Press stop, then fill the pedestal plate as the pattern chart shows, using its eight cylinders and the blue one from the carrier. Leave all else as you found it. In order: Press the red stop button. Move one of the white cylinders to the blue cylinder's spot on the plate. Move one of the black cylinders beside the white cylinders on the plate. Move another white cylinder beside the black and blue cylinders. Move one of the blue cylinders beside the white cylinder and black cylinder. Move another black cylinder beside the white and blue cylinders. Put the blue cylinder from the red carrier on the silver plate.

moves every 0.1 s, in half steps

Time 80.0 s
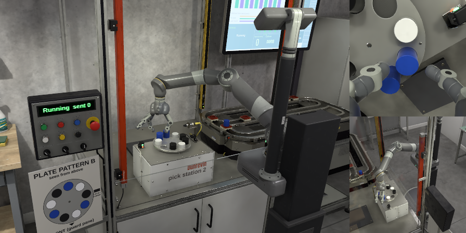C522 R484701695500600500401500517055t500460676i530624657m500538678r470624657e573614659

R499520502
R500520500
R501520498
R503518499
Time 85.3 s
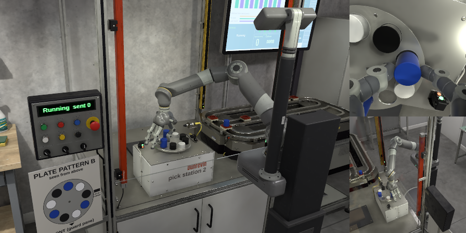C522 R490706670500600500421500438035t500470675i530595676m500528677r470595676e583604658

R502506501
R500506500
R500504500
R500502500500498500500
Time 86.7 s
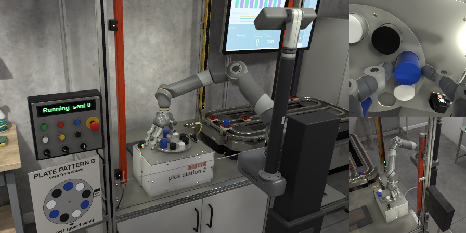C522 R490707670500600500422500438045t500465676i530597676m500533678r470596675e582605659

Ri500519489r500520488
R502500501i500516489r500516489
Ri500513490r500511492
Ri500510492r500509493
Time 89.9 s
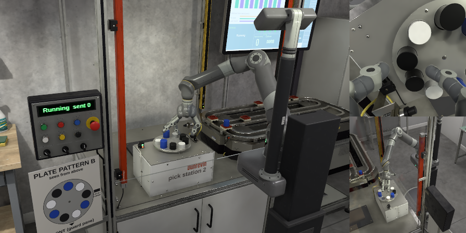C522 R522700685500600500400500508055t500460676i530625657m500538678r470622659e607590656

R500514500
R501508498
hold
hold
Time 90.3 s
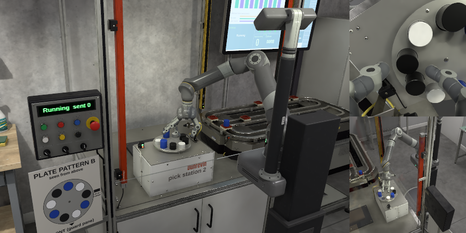C522 R522702685500600500400500508055t500460676i530625657m500538678r470622659e606590657

hold
R500504500
R500510500
R502516501
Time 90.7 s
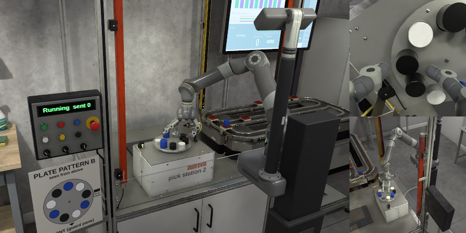C522 R522704685500600500400500508055t500460676i530625657m500538678r470622659e606591657

R502520501
R502520501
R500520500
R500518500
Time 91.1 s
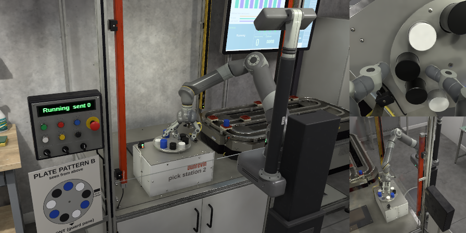C522 R522708685500600500400500508055t500460676i530625657m500538678r470622659e605592659

R499514502
hold
R500500500
hold
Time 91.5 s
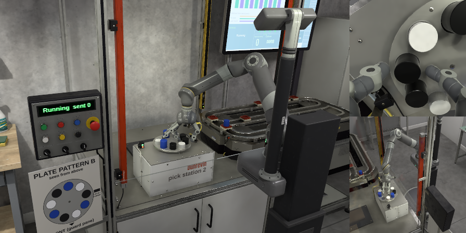C522 R522709685500600500400500508055t500460676i530625657m500538678r470622659e605593659

hold
Rt500504500m500496500r500502498
Rt500512500m500488500
Rm500488500
Rt500502500m500497500
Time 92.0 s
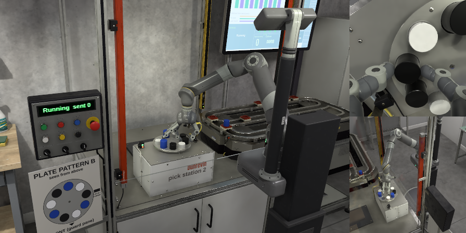C522 R522709685500600500400500508037t500468676i530625657m500529678r470621660e605593659

Rt500505499i500496503m500493498r500501499
Rt500508498i500493506m500488496r500497502
Rt500510498i500493506m500485496r500494505
Rt500510497i500492506r500493505
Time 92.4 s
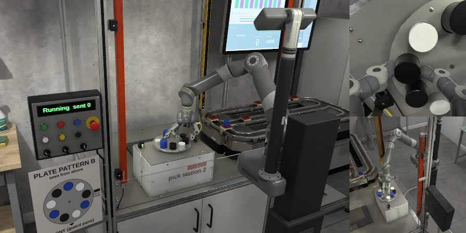C522 R522709685500600500400500508035t500469676i530618663m500527677r470614666e605593659

Ri500492506m500486496r500495504
Ri500492506r500495503
Rt500509498i500492505r500494504
R500496500i500492505
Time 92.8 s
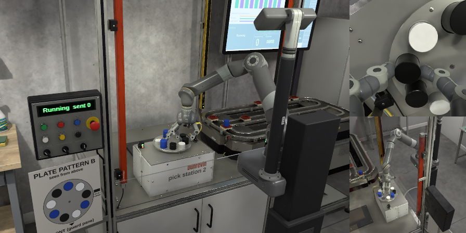C522 R522709685500600500400500508035t500470675i530610669m500528678r470609670e605593659

R500482500i500492505r500495503
R499468502i500492505
R500464500
R500468500i500497501r500497502
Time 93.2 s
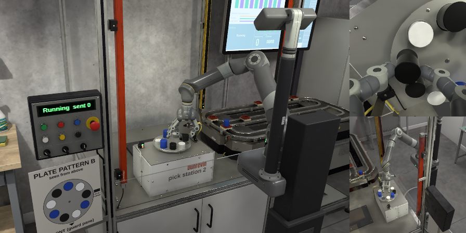C522 R522703685500600500400500508035t500470676i530600675m500528678r470604672e606591657

R496472500
R489478500i500499500
R477488504i500497501r500500499
R465494508e476518512
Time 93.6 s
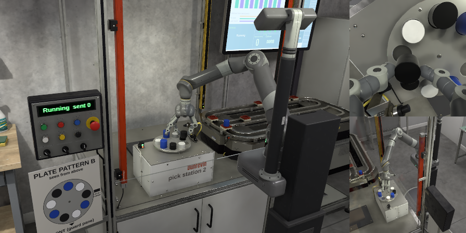C522 R518699686500600500400500508035t500470676i530597675m500528678r470601674e605590656

R455500510501502498500i500496501r500500499
R448500512500506500500r500496502
R442500512500506500500r500494503
R438498515502504501500
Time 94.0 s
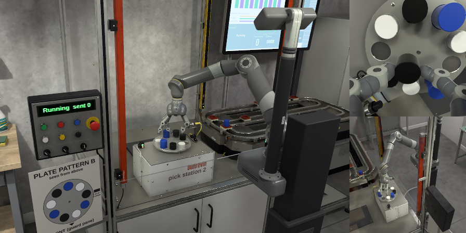C522 R508699688500600500401501511035t500470676i530594676m500528678r470599675e595596659

R438500517502504501500
R440500517500504500500r500497501
R442500516500504500500
R445498515501506503500
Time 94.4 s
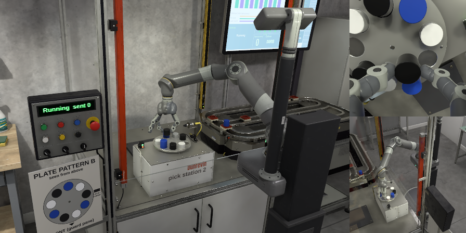C522 R493699693501600499401501515035t500470676i530594676m500528678r470594676e583604659

R453498512
R460500510502504501500
R469506507502504501500
R479512505500504500500
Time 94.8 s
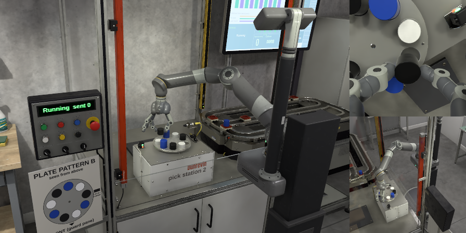C522 R485699694500600500402500518035t500470676i530594676m500528678r470594677e575611658

R490518503500504500500
R495522502
R499528502
R502528501501500503500e508512514
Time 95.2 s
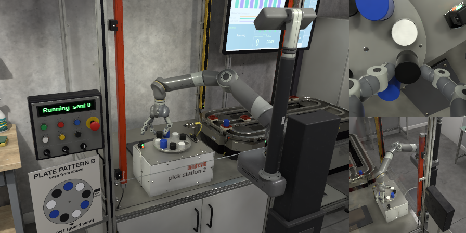C522 R484705695501600500402501520035t500470676i530594676m500528678r470594677e572614658

R502516501
R502504501
hold
hold
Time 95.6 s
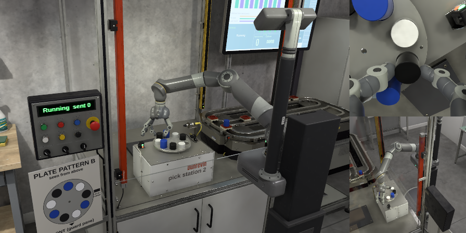C522 R484707695500600500402500520035t500470676i530594676m500528678r470594677e574615660

R502502501
R502504501
R500506500
R500506500
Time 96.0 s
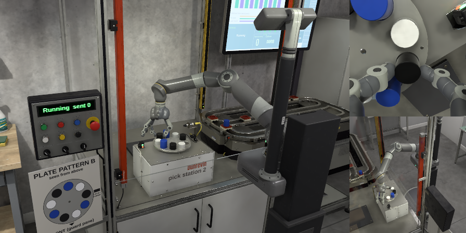C522 R484708695500600500402500520035t500470676i530594676m500528678r470594677e573616660

R500508500
R500508500
R500506500
R500504500
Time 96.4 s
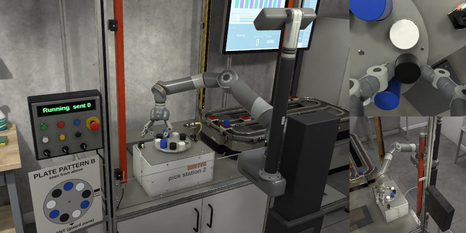C522 R484709695500600500402500520035t500470676i530594676m500528678r470594677e573616660

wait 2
Rt500505499m500493498
Rt500499500m500499500
Rt500498500m500501500
Rt500497500m500502500
Rt500496500m500504500
Rt500492500i500509496m500508500r500509496
Ri500519490m500508500r500517491
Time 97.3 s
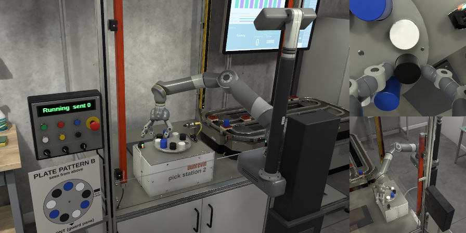C522 R484710695500600500402500520045t500465676i530596675m500533678r470596676e573616660

R502500501i500518490r500520488
Rt500497500i500516490r500516490
Ri500513491r500514490
Ri500510492r500510492
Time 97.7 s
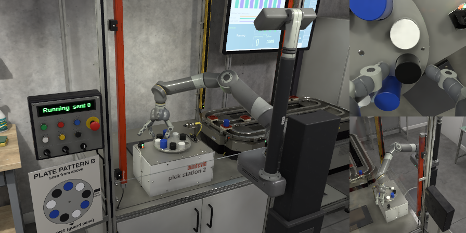C522 R484710695500600500402500520055t500460676i530618663m500538678r470618663e573616660

Ri500506495
Ri500502498r500504497
Ri500505496
hold
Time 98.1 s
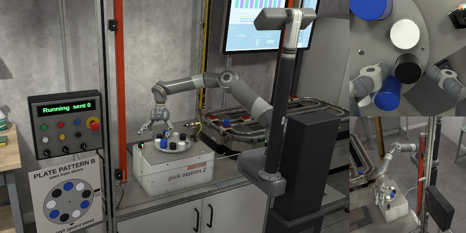C522 R484710695500600500402500520055t500460676i530622659m500538678r470624657e573616660

R500492500i500503497
R500480500
R501466498
R501460498
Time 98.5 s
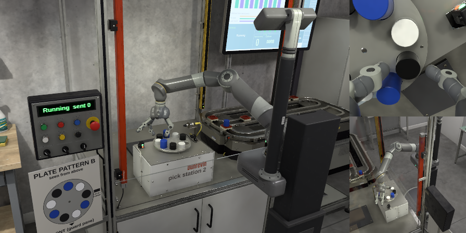C522 R484706695500600500402499520055t500460676i530625657m500538678r470625657e574615659

R502454501
R506450502
R510446508
R514442520
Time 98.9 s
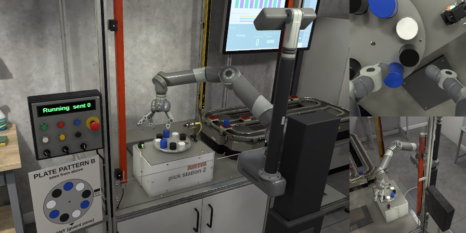C522 R485694696499600500402499520056t500460676i530625657m500538678r470625657e575610657

R523442530
R530444538499498497500
R541452544
R552464548500498500500
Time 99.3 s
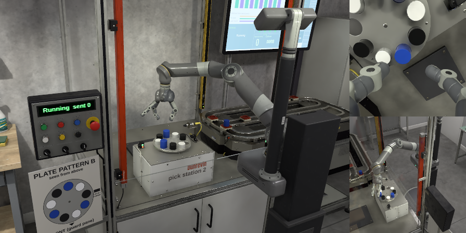C522 R492683704500600500402500519056t500460676i530625656m500538678r470625657e578606657

R561478552500498500500e544486519
R570490553500498500500
R571500554500498500500
R570500553499496497500
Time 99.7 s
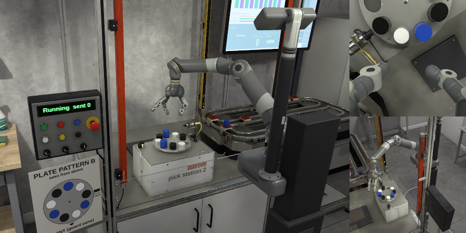C522 R506680715499600500401499517056t500460676i530625656m500538678r470625657e589603661

R570500553
R571500554500498500500
R571500554
R570498553500498500500e537504516
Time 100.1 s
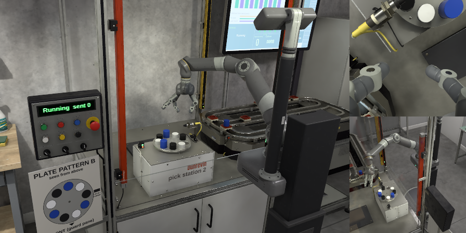C522 R522680727500600500401500515056t500460676i530625656m500538678r470625657e598601664

R565498553e534508517
R565498553500498500500e531506514
R570498553501496498500e529506513
R571500554
